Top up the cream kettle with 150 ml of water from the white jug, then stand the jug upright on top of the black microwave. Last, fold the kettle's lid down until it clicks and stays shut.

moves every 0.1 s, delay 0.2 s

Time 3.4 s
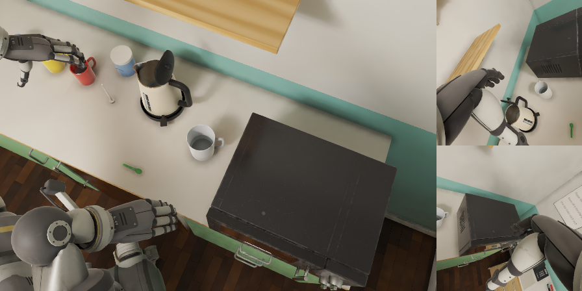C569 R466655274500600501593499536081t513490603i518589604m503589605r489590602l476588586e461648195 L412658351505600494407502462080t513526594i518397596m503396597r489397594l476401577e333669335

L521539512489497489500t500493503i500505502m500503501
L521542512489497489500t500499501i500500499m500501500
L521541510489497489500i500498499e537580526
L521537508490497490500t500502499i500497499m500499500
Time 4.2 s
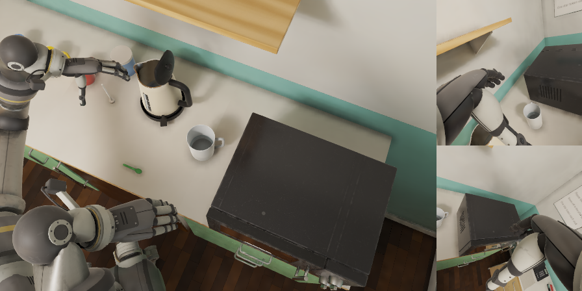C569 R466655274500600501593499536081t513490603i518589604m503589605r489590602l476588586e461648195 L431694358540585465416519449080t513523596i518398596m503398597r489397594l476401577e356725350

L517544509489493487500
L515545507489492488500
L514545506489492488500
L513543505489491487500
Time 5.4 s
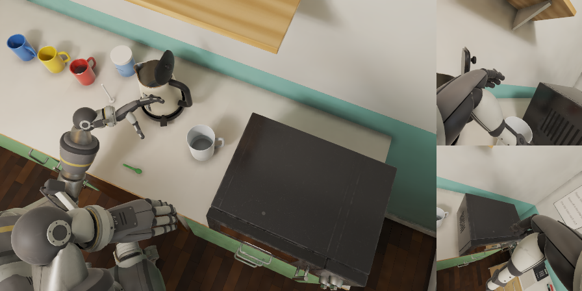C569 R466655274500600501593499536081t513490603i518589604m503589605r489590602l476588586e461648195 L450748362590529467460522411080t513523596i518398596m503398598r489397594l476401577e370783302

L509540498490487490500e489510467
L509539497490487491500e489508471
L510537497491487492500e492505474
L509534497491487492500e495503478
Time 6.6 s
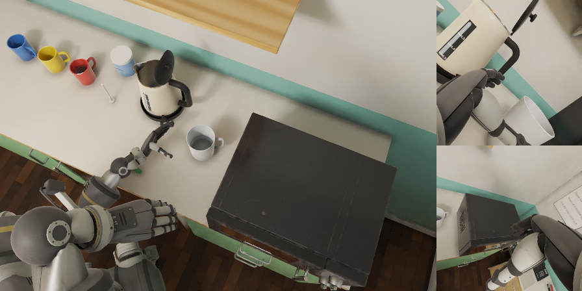C569 R466655274500600501593499536081t513490603i518589604m503589605r489590602l476588586e461648195 L458779360600499502502499400080t513523596i518398596m503398598r489397594l476401577e367789275

L500500500
L501501500
L504503500
L508507500
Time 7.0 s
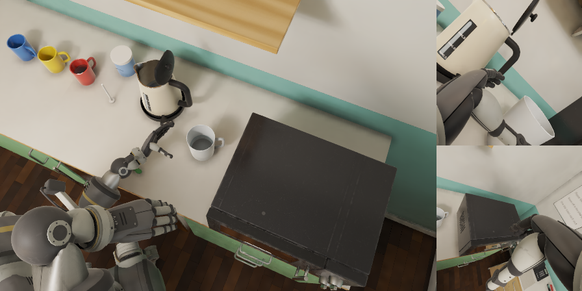C569 R466655274500600501593499536081t513490603i518589604m503589605r489590602l476588586e461648195 L458780360600499502502499400080t513523596i518398596m503398598r489397594l476401577e367789275

L515512500
L522517500
L527518500
L529516500
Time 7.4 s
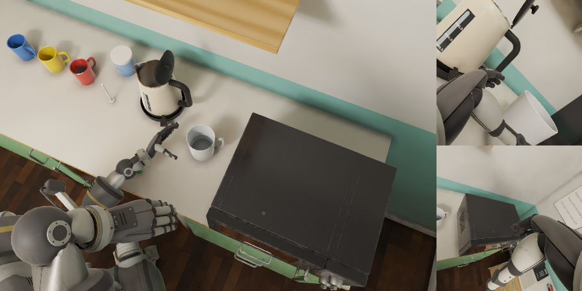C569 R466655274500600501593499536081t513490603i518589604m503589605r489590602l476588586e461648195 L464784360600499502502499400080t513523596i518398596m503398598r489397594l476401577e369789278

L528510499
L525505499
L521503500
L517501500
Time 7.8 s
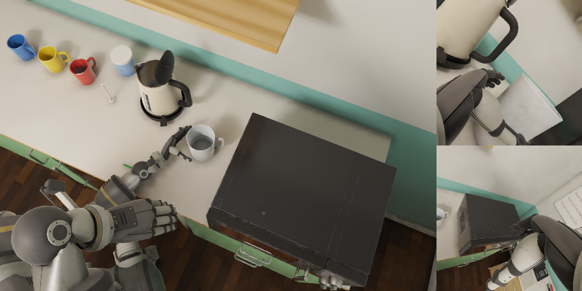C569 R466655274500600501593499536081t513490603i518589604m503589605r489590602l476588586e461648195 L476789360600499502502499400080t513523596i518398596m503398598r489397594l476401577e376788283

L511500501
L506500500
L503500500
hold
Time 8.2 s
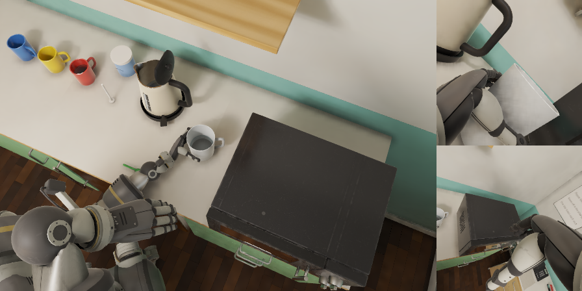C569 R466655274500600501593499536081t513490603i518589604m503589605r489590602l476588586e461648195 L482789360600499502502500400080t513523596i518398596m503398598r489397594l476401577e381787284

hold
hold
Lt500497502i500505503m500504502r500503502l500503503
Lt500495503i500506504m500505503r500505503l500505504
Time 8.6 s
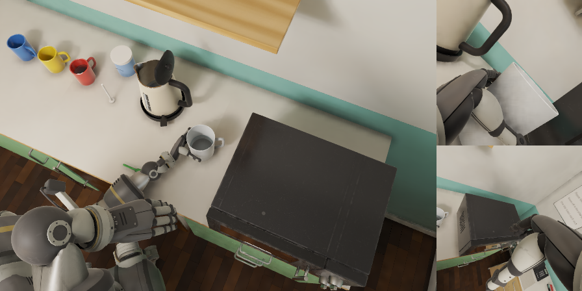C569 R466655274500600501593499536081t513490603i518589604m503589605r489590602l476588586e461648195 L482790360600499502502499400080t513523596i518398596m503398598r489397594l476401577e381787284

Li500506504m500505503r500504503
Lt500497502i500505503m500504503r500504503l500505504
Li500503502m500504503r500504503l500505504
L500500500t500498501i500501500m500504503r500505503
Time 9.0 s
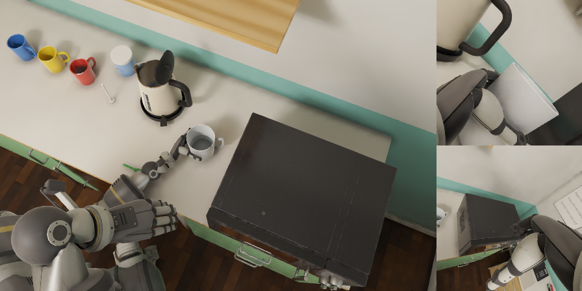C569 R466655274500600501593499536081t513490603i518589604m503589605r489590602l476588586e461648195 L482790361600499502502499400080t513518599i517404601m503404601r490402598l476407582e381787284

Lt500498501m500505503r500505503l500505503
Lt500497501m500506502r500505503l500505503
Lt500496502m500506502r500505502
Lt500496502i500499500m500501500r500506501l500501501
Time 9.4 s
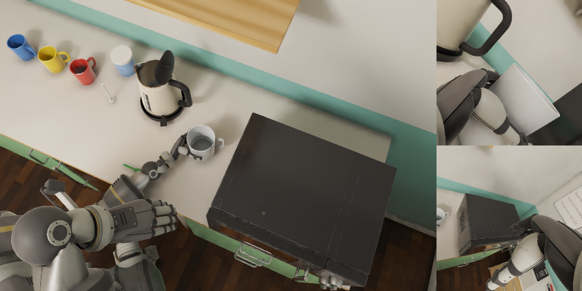C569 R466655274500600501593499536081t513490603i518589604m503589605r489590602l476588586e461648195 L482790361600499502502499400080t513516600i518405600m503409605r490408602l476413586e381787284

Lt500497502r500506500
Li500501500m500501500r500501500
Lt500489503i500506502m500504501r500501501
Lt500480504i500509503m500507501
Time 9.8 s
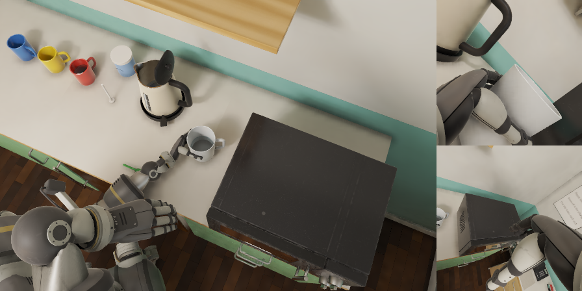C569 R466655274500600501593499536081t513490603i518589604m503589605r489590602l476588586e461648195 L482790360600499502502500400080t513515601i517405600m503410605r489411602l476413586e381787284

Lt500479503i500509503m500507501r500505501l500501501
Lt500481503i500508502m500510501r500505501l500502501
Lt499482503i500508503
Lr501506502l500499500
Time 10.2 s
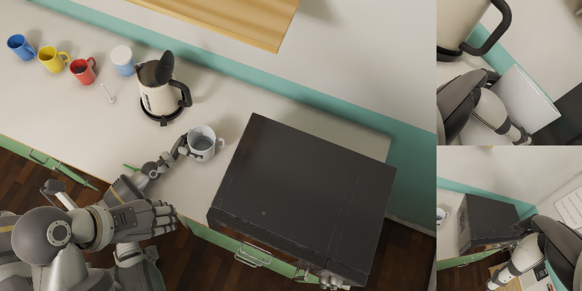C569 R466655274500600501593499536081t513490603i518589604m503589605r489590602l476588586e461648195 L482790360600499502502500400080t514510603i517408602m503409605r489410602l476414587e381787284

hold
hold
L500497500t498482502r500505501l500503502
L499494501
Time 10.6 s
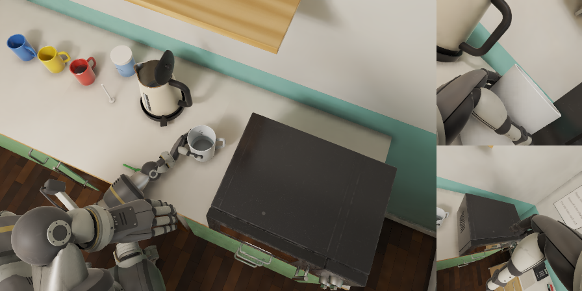C569 R466655274500600501593499536081t513490603i518589604m503589605r489590602l476588586e461648195 L482790361600499502502500400080t513511603i517408602m503410605r490410602l476413586e381787284

L495487501500499500500
L489481502
L481476503501497500500
L473472506501495500500t496484502e501501482
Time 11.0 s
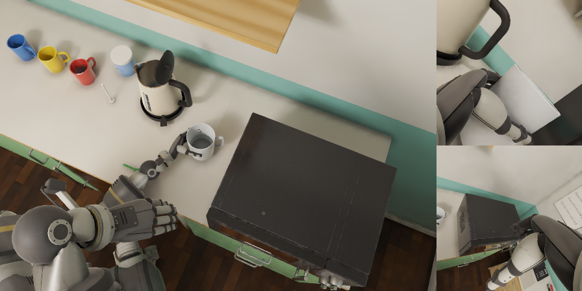C569 R466655274500600501593499536081t513490603i518589604m503589605r489590602l476588586e461648195 L479785361600499503503499400080t514510603i517407602m502409605r489410602l476414587e384788279

L466469508500494500500e493502487
L460467509500494500500m502511502r502506502e486503493
L458467509501493500500e482503497
L457467509501493500500e479503502
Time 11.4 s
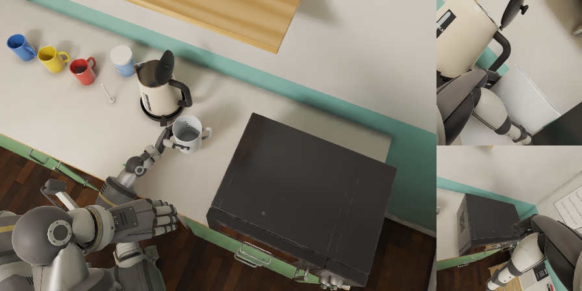C569 R466655274500600501593499536081t513490603i518589604m503589605r489590602l476588586e461648195 L465773364599500511511500401080t513510603i517407602m503409605r489410602l476414587e382788273

L457467509502493501500e475503507
L458467509503493503500e476502509
L459466510505493505500
L459465511507492507500
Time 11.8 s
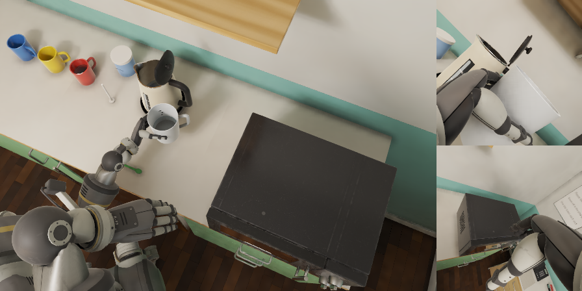C569 R466655274500600501593499536081t513490603i518589604m503589605r489590602l476588586e461648195 L447759369598502522522503402080t512511603i517408602m503409605r489410602l476414587e372790275

L460466514508492509500
L460467517508492511500
L465469522508492512500
L471471527509491513500
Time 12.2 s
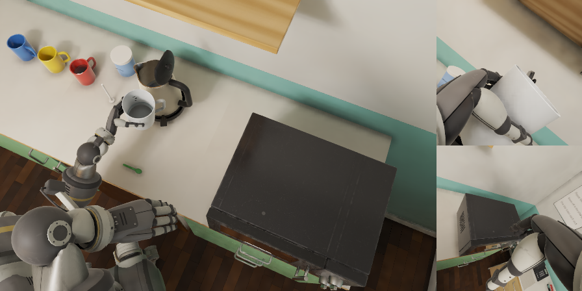C569 R466655274500600501593499536081t513490603i518589604m503589605r489590602l476588586e461648195 L429745375593512534531517407080t512511603i517408602m503409605r490410602l476414587e365789282

L479475533509491513500
L487480537508491514500e496487539
L495488542508492514500
L501495546508494514500
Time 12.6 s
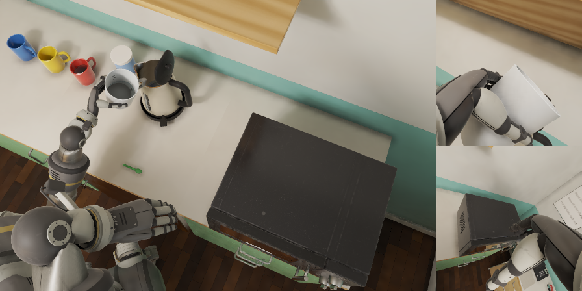C569 R466655274500600501593499536081t513490603i518589604m503589605r489590602l476588586e461648195 L418733392583526549538538416080t512511603i517408602m503409605r490410602l476414587e362784298

L505502547507495514500
L508504546506497513500
L510505539505499511500
L508505531504499509500
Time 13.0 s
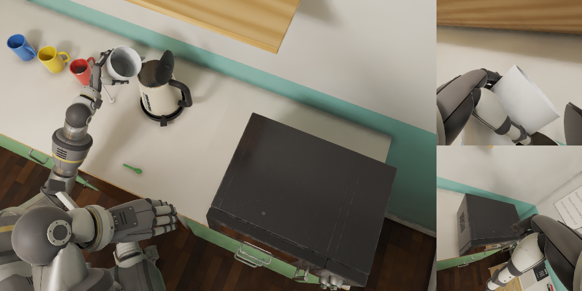C569 R466655274500600501593499536081t513490603i518589604m503589605r489590602l476588586e461648195 L419734410574536556535551421080t512511603i517408602m503409605r490410602l476414587e363777312

L506505521503500506500t497484502r500505501
L504503513502500504500
L502501506
hold
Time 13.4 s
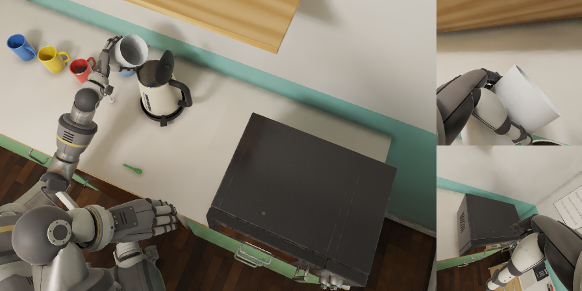C569 R466655274500600501593499536081t513490603i518589604m503589605r489590602l476588586e461648195 L422737420570541558530558424080t512511603i517408602m503409605r489410602l476414587e364773319

hold
hold
L500500499501500502500
L501500499503500504500
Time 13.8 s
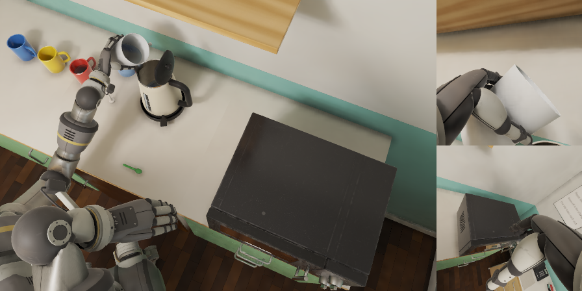C569 R466655274500600501593499536081t513490603i518589604m503589605r489590602l476588586e461648195 L422737421570541559530558424080t512511603i517408602m503409605r489410602l476414587e364772320

L502501498504500507500
L502501498504500510500
L502501498506500513500
L502501498507500514500e486494506
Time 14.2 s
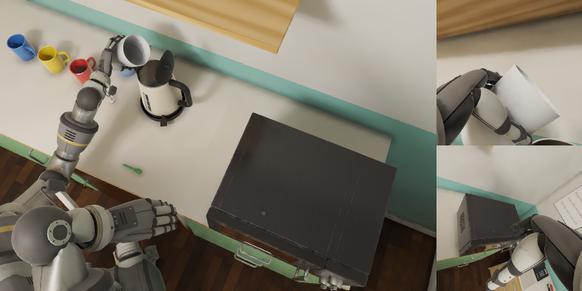C569 R466655274500600501593499536081t513490603i518589604m503589605r489590602l476588586e461648195 L422737421566545560524564427080t512511603i517408602m503409605r489410602l476414587e362772320

L503502498506500514500
L503502498505500513500
L502502499505500511500
L502501499504500509500
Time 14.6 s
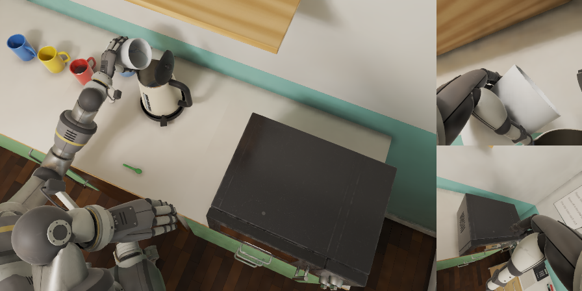C569 R466655274500600501593499536081t513490603i518589604m503589605r489590602l476588586e461648195 L423738420555552565508574434080t513511603i517408602m503409605r489410602l476415587e357770322

L502500499504500508500
L502500498503500507500
L502501498503500507500
L502501498503500507500
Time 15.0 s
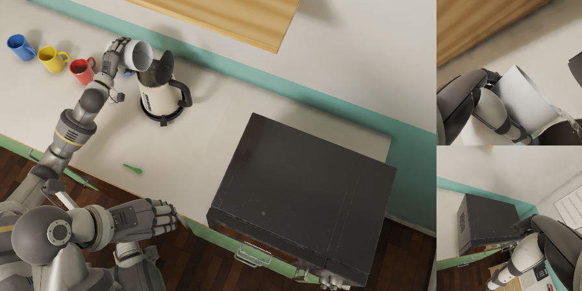C569 R466655274500600501593499536081t513490603i518589604m503589605r489590602l476588586e461648195 L424739420550554568500578437080t513511603i517408602m503409605r489410602l476415587e355768323

L503500499503500506500
L503499499503500505500t496485502i501508502m500511501l501502501
L502499499502500504500
L500499499501500503500
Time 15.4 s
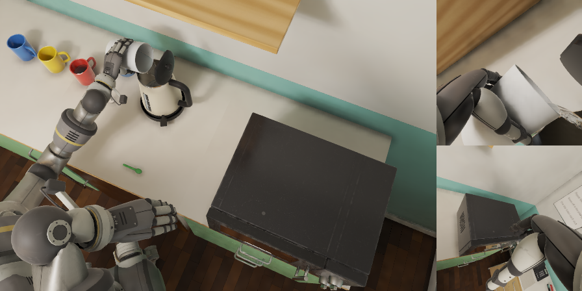C569 R466655274500600501593499536081t513490603i518589604m503589605r489590602l476588586e461648195 L425739420544556570493580441080t513511603i517408602m503409605r489410602l476415587e355767324

L500499499
L500499499
hold
hold
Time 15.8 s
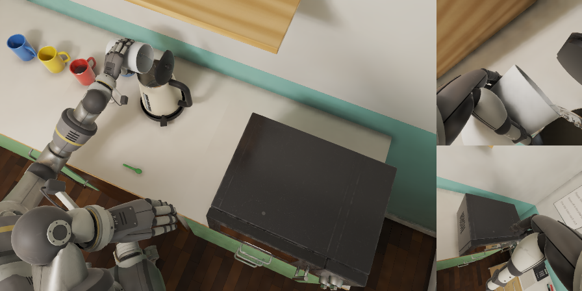C569 R466655274500600501593499536081t513490603i518589604m503589605r489590602l476588586e461648195 L425739420543556571491580441080t513511603i517409602m503410605r489410602l476415587e354767325

hold
hold
L499500500500500499500
L498500500499500497500
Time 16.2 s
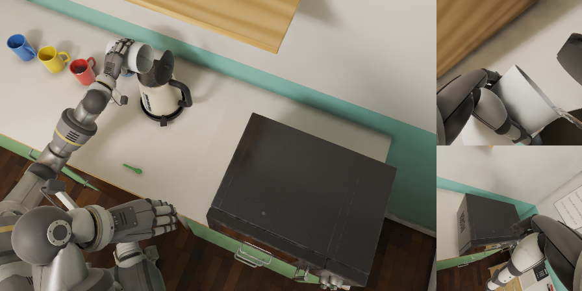C569 R466655274500600501593499536081t513490603i518589604m503589605r489590602l476588586e461648195 L425739420543556571491580441080t513511603i517409602m503410605r489410602l476415587e354767325

L497499501497500494500
L497498502496501490500
L496497502494501487500
L495496502493500485500
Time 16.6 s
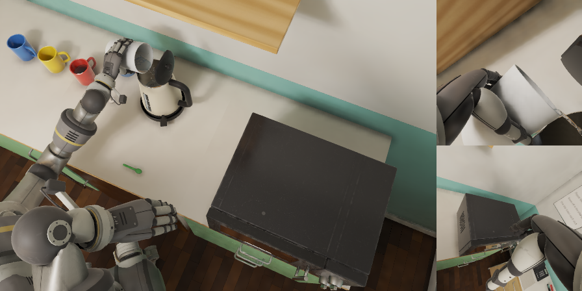C569 R466655274500600501593499536081t513490603i518589604m503589605r489590602l476588586e461648195 L424739420549555568498579438080t513511603i517409602m503410605r489410602l476415587e355768324

L495496502493499485500
L496497501494500485500
L498497501495500487500
L498498501496500490500
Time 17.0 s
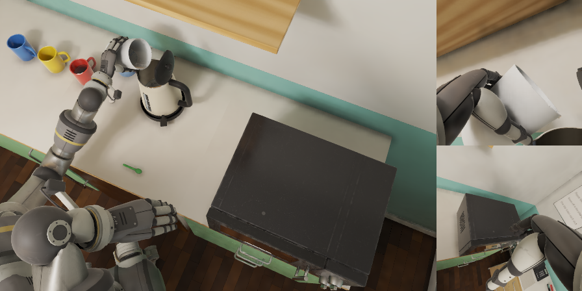C569 R466655274500600501593499536081t513490603i518589604m503589605r489590602l476588586e461648195 L423738421560549563515570431080t513511603i517409602m503410605r489410602l476415587e359771322

L499498500497500494500
L499499500498500497500t495486502m501511501r501505501l500502501
hold
hold
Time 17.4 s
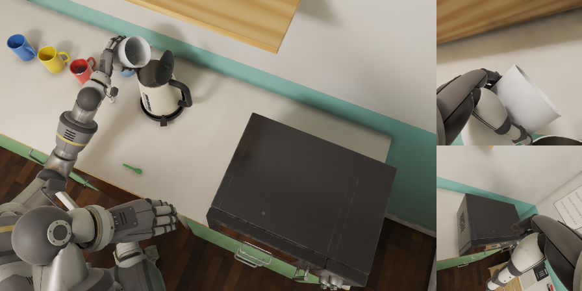C569 R466655274500600501593499536081t513490603i518589604m503589605r489590602l476588586e461648195 L422737421565545561522565427080t513511603i517409602m503410605r489410602l476415587e361772321

hold
hold
hold
L498498500500500498500
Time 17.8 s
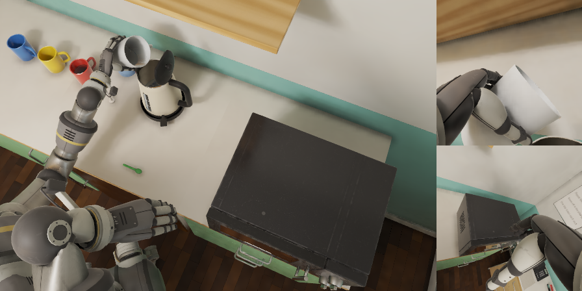C569 R466655274500600501593499536081t513490603i518589604m503589605r489590602l476588586e461648195 L422737421566545560523565427080t512512603i518409602m503410605r490411602l476415587e361772321

L496495500499500496500
L496488497498500494500t497485502
L497482492497501492500
L500476485495501489500e506501499
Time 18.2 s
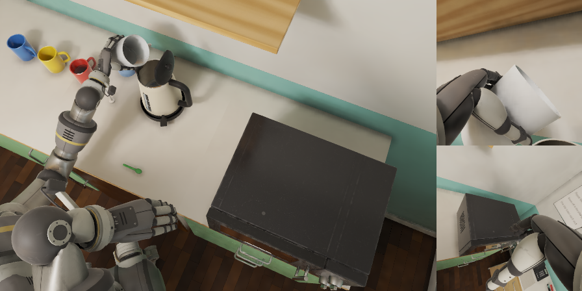C569 R466655274500600501593499536081t513490603i518589604m503589605r489590602l476588586e461648195 L421734420569542559527561426080t512511603i518409602m503410605r490411602l476415587e362772321

L503471479494500486500e514503497
L509466472494500485500
L515464467494501485500t498486502r500505501
L519463466493501485500
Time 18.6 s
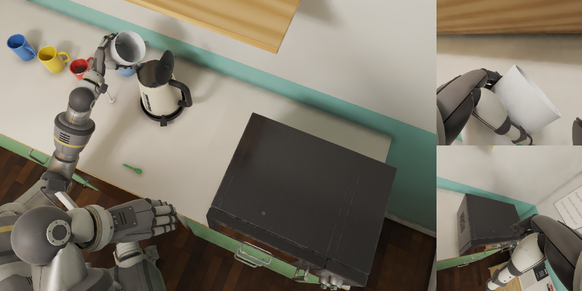C569 R466655274500600501593499536081t513490603i518589604m503589605r489590602l476588586e461648195 L424721410577532556538548421080t512511603i518409602m503410605r490410602l476415587e368773319

L520466466493502485500
L523470466493504485500e537497495
L526475467492505484500e537496492
L528480468492506484500e538496488
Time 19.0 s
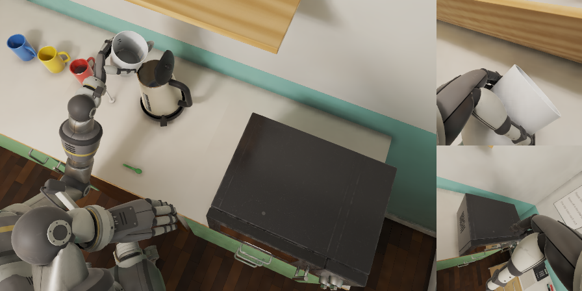C569 R466655274500600501593499536081t513490603i518589604m503589605r489590602l476588586e461648195 L433708396584521551543532416080t512511603i518409602m503410605r489411602l476415587e384772317

L531485467492506485500e537497483
L534491468492507487500
L537495470493508489500
L540499472495508491500e519500483
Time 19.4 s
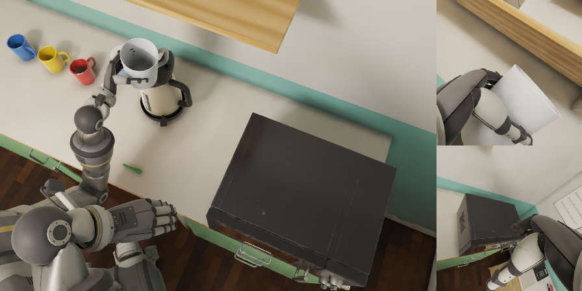C569 R466655274500600501593499536081t513490603i518589604m503589605r489590602l476588586e461648195 L447702382591507541540512409080t512511603i518409602m503410605r489411602l476415587e400771310

L542502472496508493500e506502491
L543505472498508496500e498502499
L543506472499508499500t499486502r500506501e500501498
L544508472500508500500e500500500
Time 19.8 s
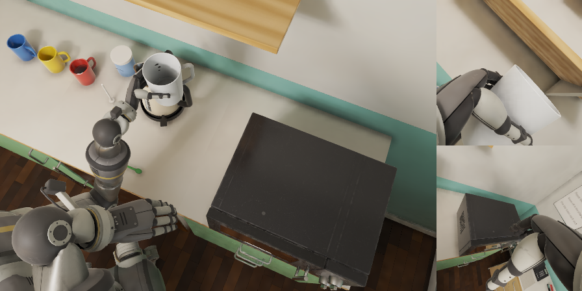C569 R466655274500600501593499536081t513490603i518589604m503589605r489590602l476588586e461648195 L465702369595499530530502405080t512511603i518409602m503410605r489411602l476415587e405771306

L546510471500509500500e503500498
L548511472500508500500e504498501
L550510472500508500500e509495498
L548508473500508500500e511492500
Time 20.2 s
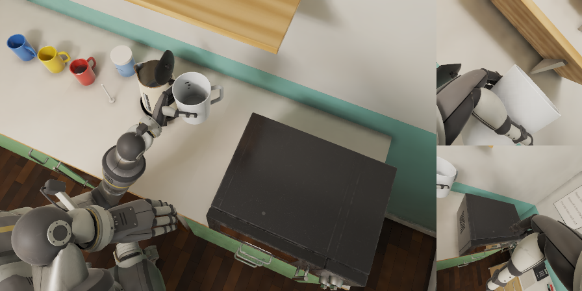C569 R466655274500600501593499536081t513490603i518589604m503589605r489590602l476588586e461648195 L485706357598499518518502402080t513511603i518409602m503410605r489411602l476415587e406771305

L547507473500508500500e513491502
L546507475500507500500e513489504
L546509475500507500500e514488501
L544510475500506500500e515488500
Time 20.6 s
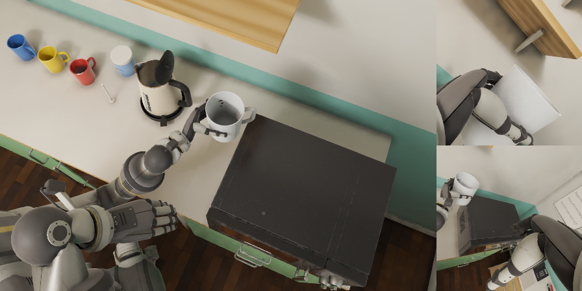C569 R466655274500600501593499536081t513490603i518589604m503589605r489590602l476588586e461648195 L509710344600499506506502400080t513511603i518409602m503410605r489411602l476415587e412767306

L541511476500504500500e515489500
L535513480500502500500t497486502i500507502r501507502e512489502
L528515485500501500500e509491501
L518515490e504495502
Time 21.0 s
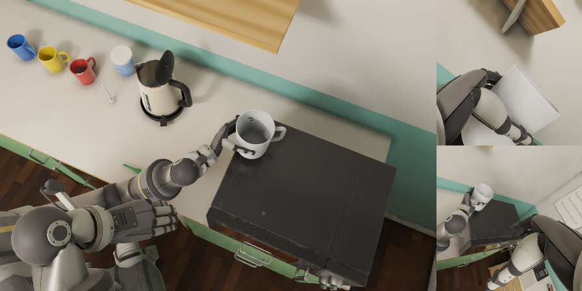C569 R466655274500600501593499536081t513490603i518589604m503589605r489590602l476588586e461648195 L524715335600499501501502400080t513511603i518409602m503410605r489411602l476415588e418762306

L510514493e500497504
L504512497e497500503
L501509500
L500505500
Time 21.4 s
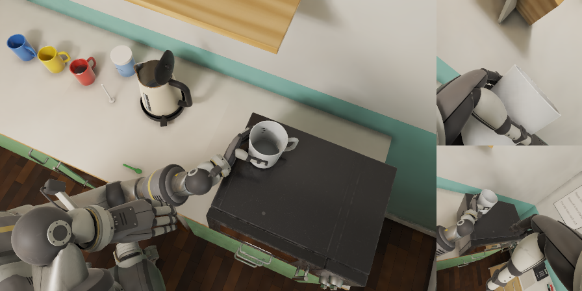C569 R466655274500600501593499536081t513490603i518589604m503589605r489590602l476588586e461648195 L530721332600499501501502400080t513511603i517409602m503410605r489411602l476415588e419761306

L500502500
hold
hold
L500501500t498493501i500503501m500506501r500503501l500501500
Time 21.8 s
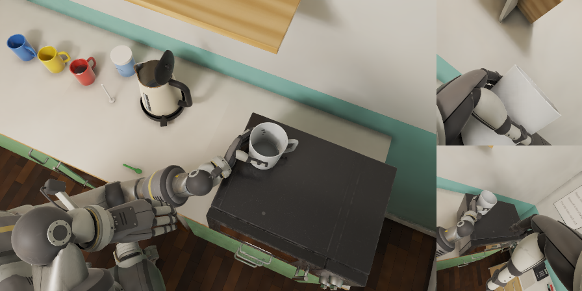C569 R466655274500600501593499536081t513490603i518589604m503589605r489590602l476588586e461648195 L530722332600499501501502400080t513511603i517409602m503410605r490411602l476415588e418761306

Lt499500500i499500500m499500500r499500500l499500500
Lt500501500i500499500m500499500r500499500l500499500
Li500499500l500501500
Lt499500500i500499499m500499499r500499499l500499500
